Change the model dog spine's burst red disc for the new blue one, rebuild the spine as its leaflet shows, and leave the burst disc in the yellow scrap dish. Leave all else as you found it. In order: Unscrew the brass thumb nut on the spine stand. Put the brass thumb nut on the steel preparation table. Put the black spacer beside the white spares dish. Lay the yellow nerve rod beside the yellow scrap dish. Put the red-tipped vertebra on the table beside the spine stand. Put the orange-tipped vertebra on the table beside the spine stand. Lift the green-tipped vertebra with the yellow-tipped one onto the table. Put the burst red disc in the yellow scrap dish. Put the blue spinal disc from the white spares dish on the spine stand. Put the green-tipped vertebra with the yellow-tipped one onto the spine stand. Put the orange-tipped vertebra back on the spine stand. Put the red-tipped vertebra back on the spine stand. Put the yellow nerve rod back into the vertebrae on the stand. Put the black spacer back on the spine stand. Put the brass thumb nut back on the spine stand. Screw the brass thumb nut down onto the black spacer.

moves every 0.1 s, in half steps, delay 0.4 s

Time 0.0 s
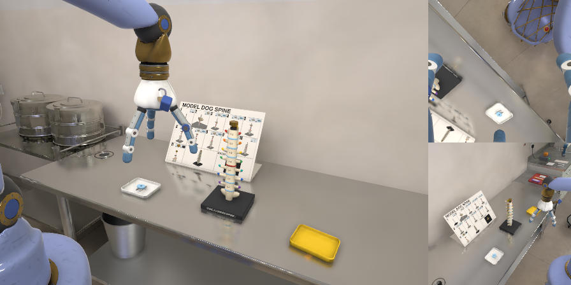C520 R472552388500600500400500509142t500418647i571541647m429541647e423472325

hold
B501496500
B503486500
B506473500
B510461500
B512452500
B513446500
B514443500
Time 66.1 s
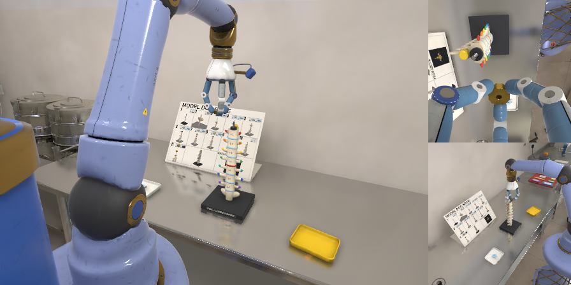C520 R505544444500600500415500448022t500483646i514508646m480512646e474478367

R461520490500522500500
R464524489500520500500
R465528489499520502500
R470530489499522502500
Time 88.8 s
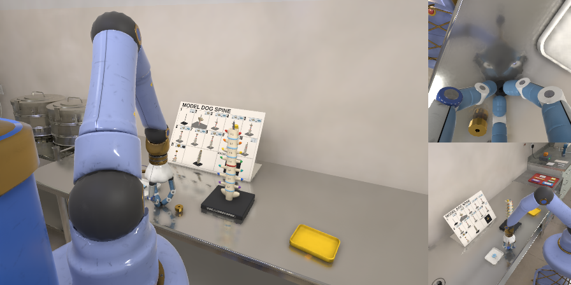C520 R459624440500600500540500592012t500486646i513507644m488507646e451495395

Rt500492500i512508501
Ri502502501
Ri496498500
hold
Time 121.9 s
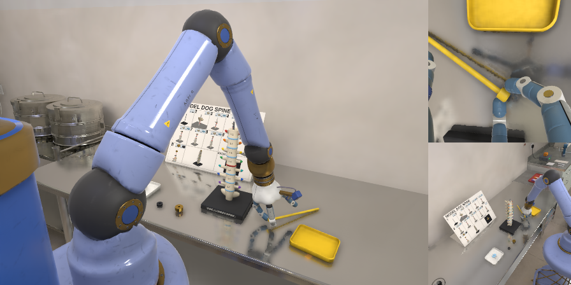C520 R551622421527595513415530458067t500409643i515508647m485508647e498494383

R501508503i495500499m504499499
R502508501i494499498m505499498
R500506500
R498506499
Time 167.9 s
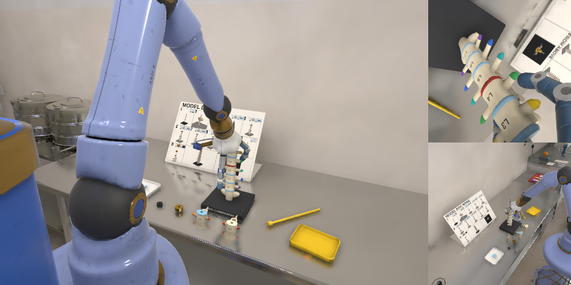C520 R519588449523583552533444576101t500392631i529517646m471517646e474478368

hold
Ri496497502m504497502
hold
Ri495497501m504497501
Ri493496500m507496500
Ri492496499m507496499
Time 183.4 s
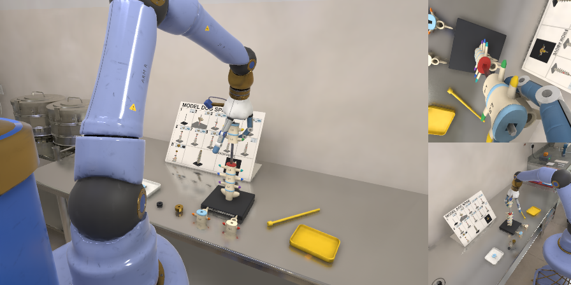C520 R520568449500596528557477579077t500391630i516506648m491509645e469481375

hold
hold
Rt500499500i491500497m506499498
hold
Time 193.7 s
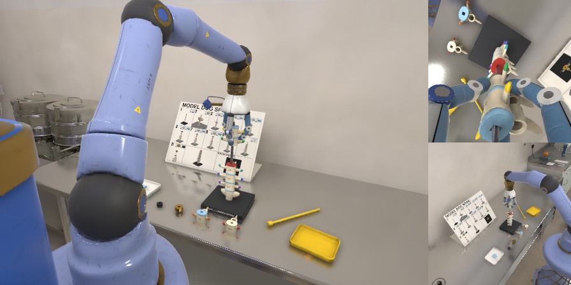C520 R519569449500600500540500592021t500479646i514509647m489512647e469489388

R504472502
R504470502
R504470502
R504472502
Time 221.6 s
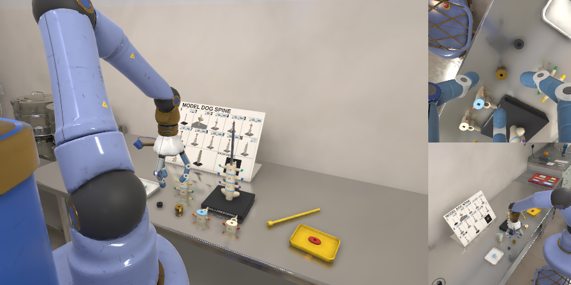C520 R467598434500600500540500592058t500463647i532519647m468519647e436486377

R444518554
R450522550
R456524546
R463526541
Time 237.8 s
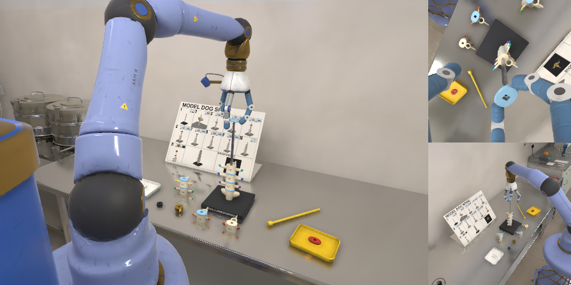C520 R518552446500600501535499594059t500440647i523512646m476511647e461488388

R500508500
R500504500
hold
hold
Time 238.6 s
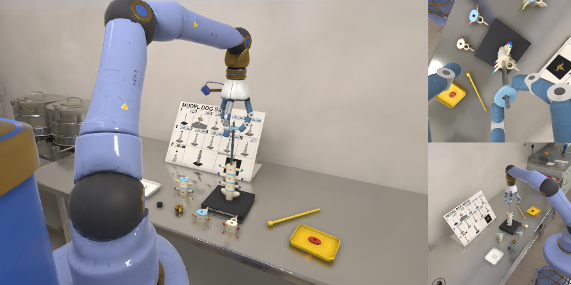C520 R518557446500600501535499594059t500440647i523512646m476511647e461489389

R498508499
R498510499
R500512500
R500512500
R500512500
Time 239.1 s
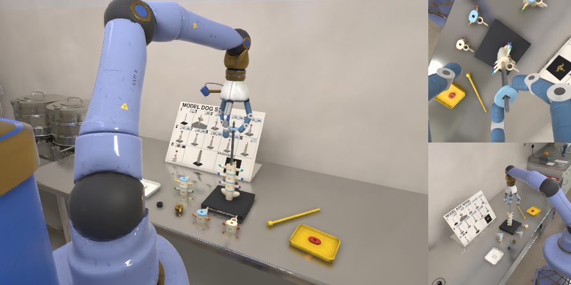C520 R517558446500600500536499593059t500440647i523512646m476510647e461489389

R500512500i503501502
R502514501i504502502
R502514501
R500514500i501500500
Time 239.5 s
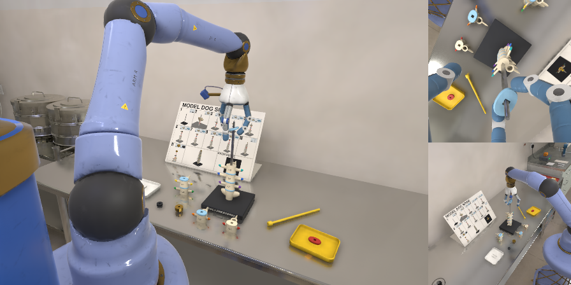C520 R517561446500600500535500594055t500440647i520512645m480510646e460489389

R500510500
R500508500
hold
hold
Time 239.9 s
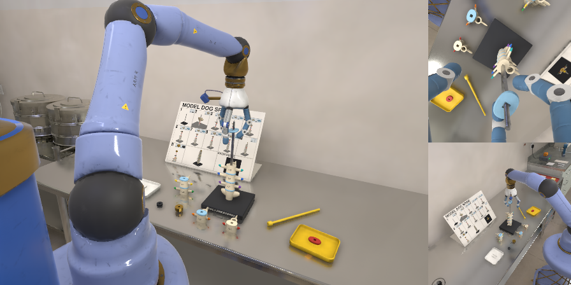C520 R517564446500600501535499594057t500440647i523514647m480510646e460490390

hold
Ri503502500m498503500
hold
Rm497503500
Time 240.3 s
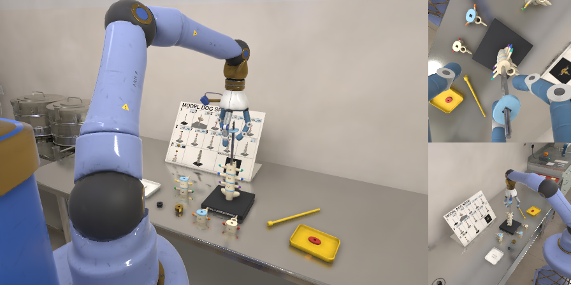C520 R517565446500600501535499594057t500440647i523513647m480510646e460490390

Ri503502500m497502500
Ri503502500m496502500
Ri503502500m496502501
Ri503502500m496502501
Ri504502500m496502500
Ri503502500
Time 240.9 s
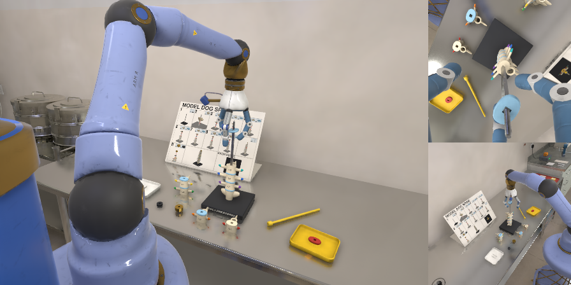C520 R517565446500600501535499594062t500440647i527515647m477513646e460490390

Rm496502500
Rm496503500
Rm496502500
hold
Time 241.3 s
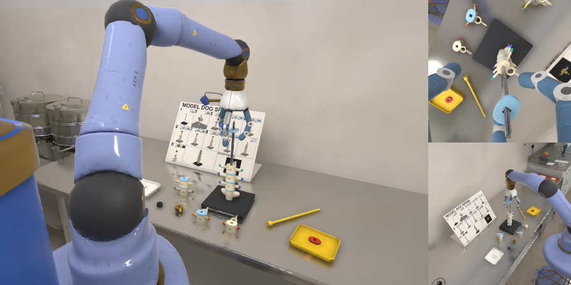C520 R517565446500600501535499594069t500440647i531518647m472516647e460490390

R498500499503500497500e490498498
R499500497507500494500
R497498497511500490500
R500496496517500486500
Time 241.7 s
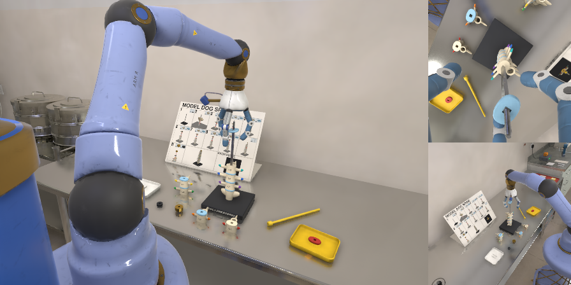C520 R517565446500600501535499594073t500440647i532519647m468518646e460490390

R498496495521500483500
R496496494522500479500
R497496497523500477500
R498494495525498478500
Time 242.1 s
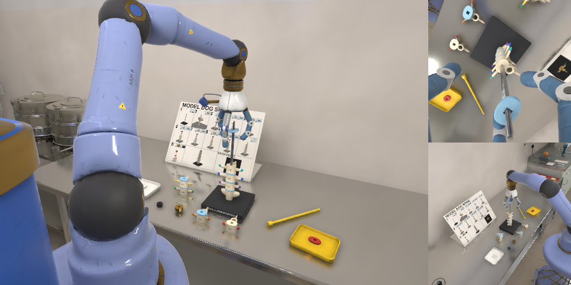C520 R517565446504600505535494593074t500440647i532519647m467519646e458488388

R498494495525498478500
R498496495525500478500
R499496497523500477500
R499496497522500479500
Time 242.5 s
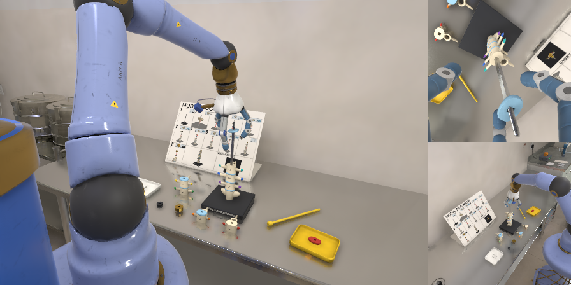C520 R517565446518596521533474591074t500440647i532519647m467519646e453482376

R499496497521500481500
R499498497519500482500
R498500499515500487500
R500500500510500491500
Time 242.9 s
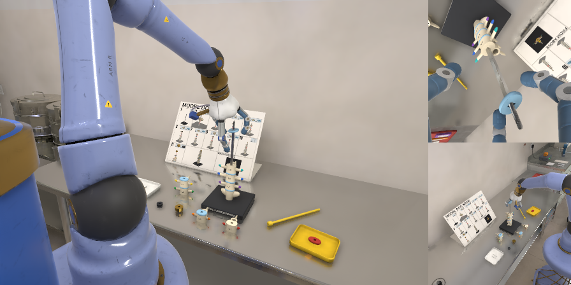C520 R518564445531587538527454585074t500440647i532519647m467519646e451477364

hold
hold
hold
Ri497498500m503499501
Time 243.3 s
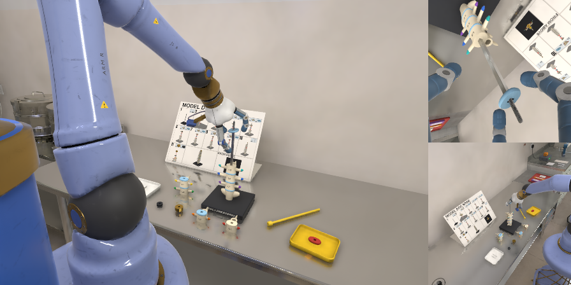C520 R518563445541577549520440577074t500440647i532519647m467519646e448475358

hold
Ri496498501m503498501
Ri496498500m504498500
Ri496498500m504497500
Ri495497499m505497499
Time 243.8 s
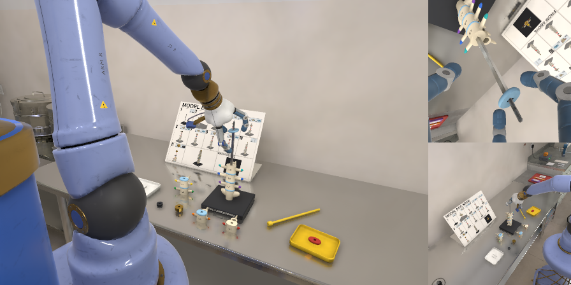C520 R518563446542575551519438576072t500440647i531518647m468518647e448475358

Rm505497499
hold
Ri498499500
Ri497498500m504498500
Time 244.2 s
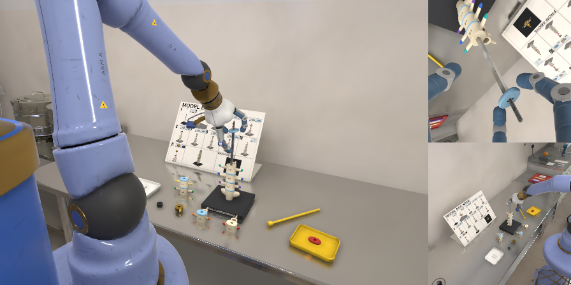C520 R518563446542575551519438576066t500440647i527516647m472516647e448475358

Ri496498500
Ri495497499m505499499
Ri495498498m506499498
R501500498500500504500m506500498
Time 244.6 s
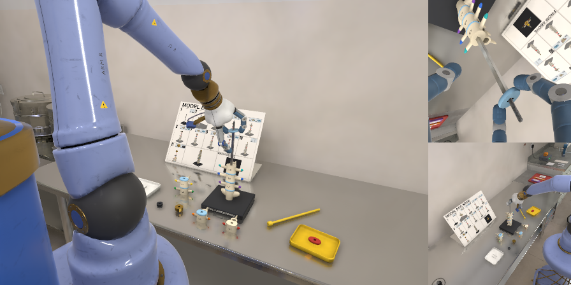C520 R518563446542575551519438576062t500440647i524514647m475514647e448475358

R501500498500500509500i496500499
R500498500500500515500i496500499
R500496500499500522500
R500498500499500523500
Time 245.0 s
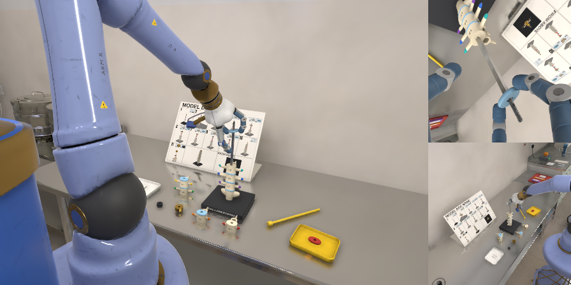C520 R518563446542575551519438576060t500440647i523513647m476513647e448475358

R502498501499498522500
R500498500500498520500
R501496498500500515500
R500498500500500509500
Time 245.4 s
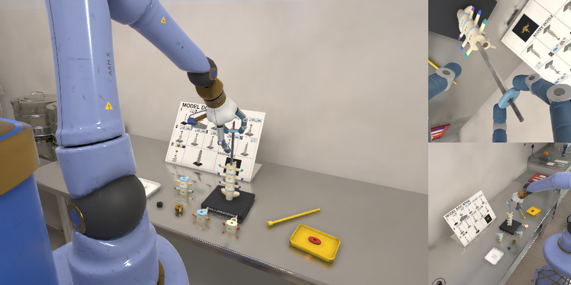C520 R518563445535579550526441576060t500440647i524514647m476514647e454474356

hold
hold
hold
hold
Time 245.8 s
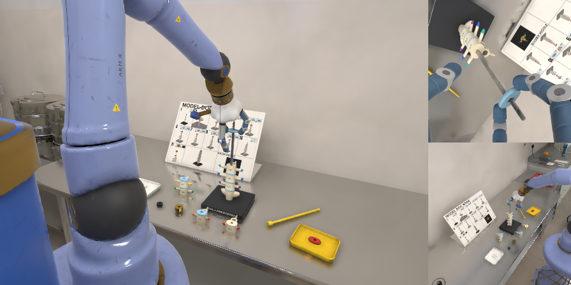C520 R517562445523584550533445577060t500440647i524514647m477514647e460474355

R500502500
R500504500
R500506500
R500506500
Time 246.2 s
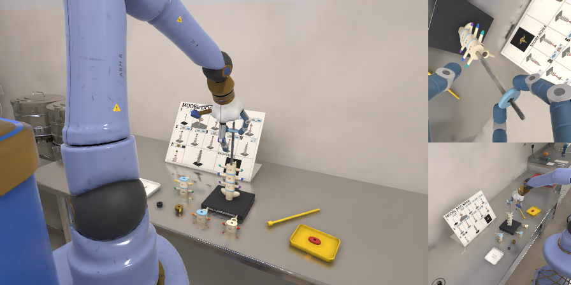C520 R517562445522584550534445577060t500440647i524514647m477514647e460474356

R500508500
R500508500
R500506500
hold
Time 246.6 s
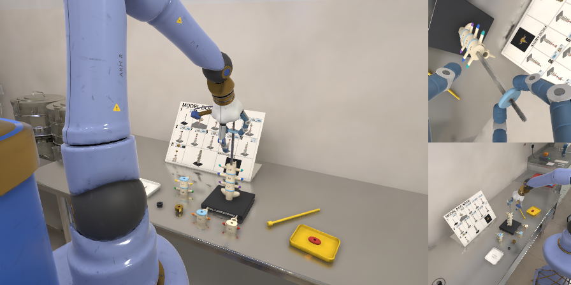C520 R517563445522584550534445577060t500440647i524514647m477514647e460474356

hold
hold
R500506500
R498510499
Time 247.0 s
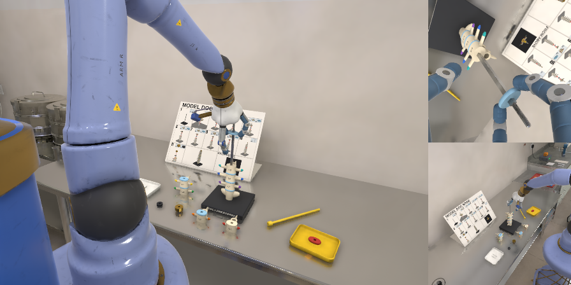C520 R517565445522584550534445577060t500440647i524514647m477514647e460474357

R498516499
R498522499
R500526500i502500500m500499500
R500528500m498499500
R500530500
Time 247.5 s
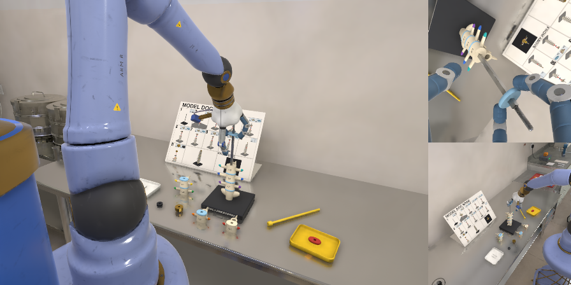C520 R517566445522584550534445577060t500440647i524514647m477514647e460474357

R500534500
R501534498
R501532498
R501534498
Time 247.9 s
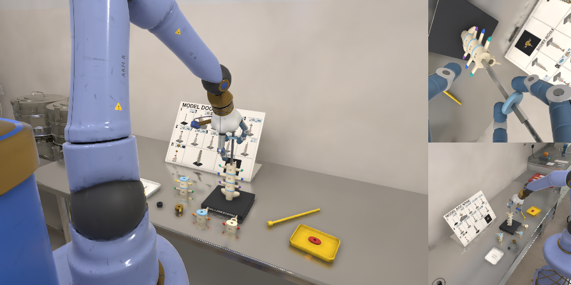C520 R517571445522584550534445577058t500440647i522513646m479513646e460475360

R500534500
R501532498
R499530497
R499528497
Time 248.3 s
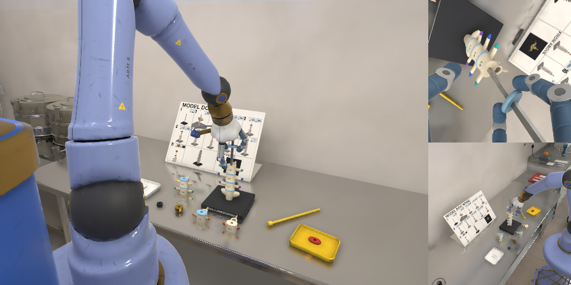C520 R517579445522584550534445577059t500440647i523513646m477513646e463476365

R500524500
R502516501
R502512501
R500506500
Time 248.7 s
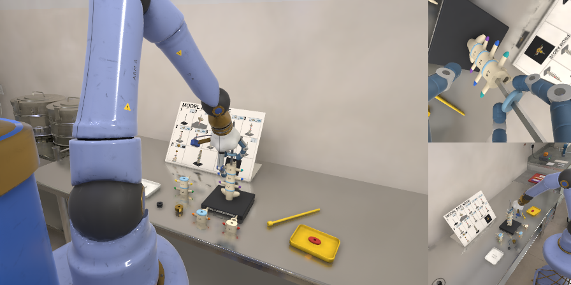C520 R517585445522584550534445577059t500440647i523513646m477513646e465477368

hold
hold
R500502500t500508500i508505500m491505500e495502507
R499504502t500514500
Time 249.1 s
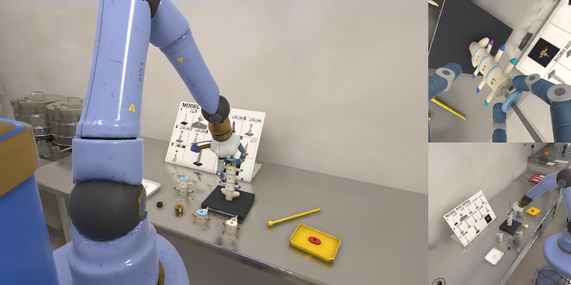C520 R517589445522584550534445577059t500440647i523513646m477513646e467478370

R499504502t500513500
R500504500t500511500
R500502500t500508500
R499502502t500502499i496497499m504498499
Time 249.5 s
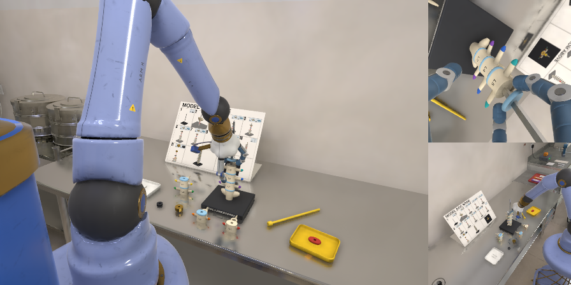C520 R517590445522584550534445577060t500442647i525514647m476514646e467478370

Rt500502499i501500500m500501500
Rt500502500i499500500m501500500
Rt500507499i495497499m505497499
Rt500501500i501501500m498501500
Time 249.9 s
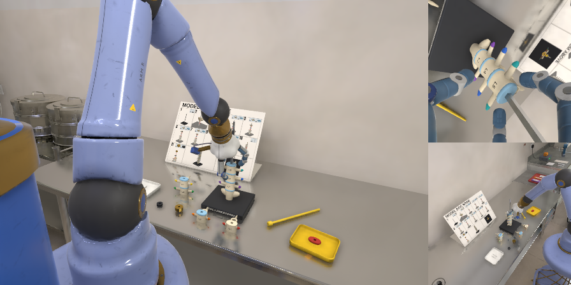C520 R517591445522584550534445577060t500458647i531518647m469518646e467479371

Rt500502501m497501501
R498496495t500500501i504502501
R496492489
R492490483
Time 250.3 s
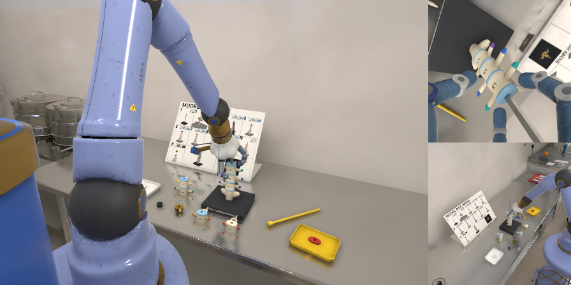C520 R517591446522584550534445577054t500462646i529517646m471517646e467479371

R488488477
R484486471
R479484467
R471482466
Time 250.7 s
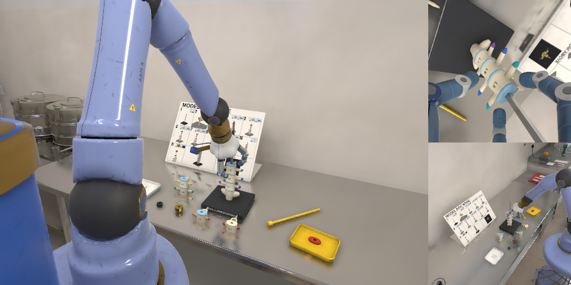C520 R517590445522584550534445577057t500463647i531518647m469518647e467478370

R465480465
R459480469495500502500
R454480476489500504500
R447482486484500506500e495494461
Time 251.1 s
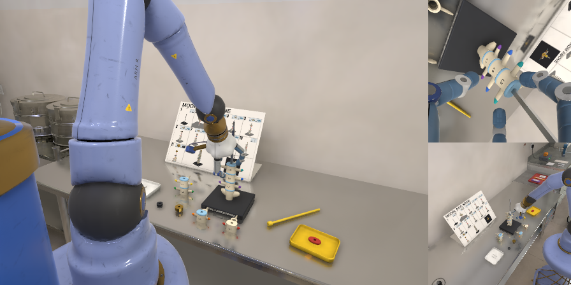C520 R514587439522584550534445577057t500463647i531518647m468518647e466475362

R438480502479500508500
R439480519474502510500
R438484543471502511500
R440498559470500513500
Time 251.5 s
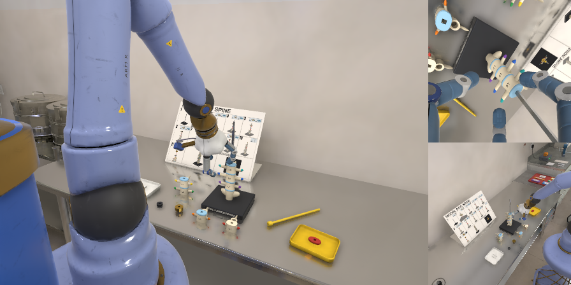C520 R505583432520585548534448578057t500463647i531518647m468518647e463473351

R447514571469500515500
R457530573469498515500
R464540572471498516500
R471548566477500514500
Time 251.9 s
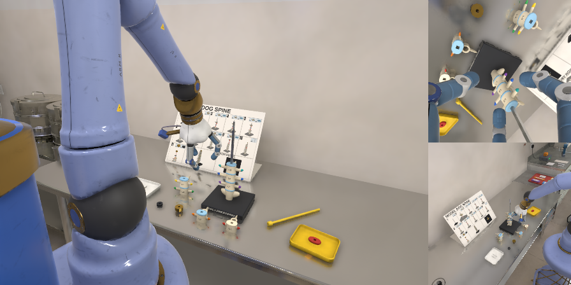C520 R491579436514594530538466586057t500463647i531518647m468518647e452475359

R477554558480500511500
R484558547485498509500
R490562539
R496562529500500504500
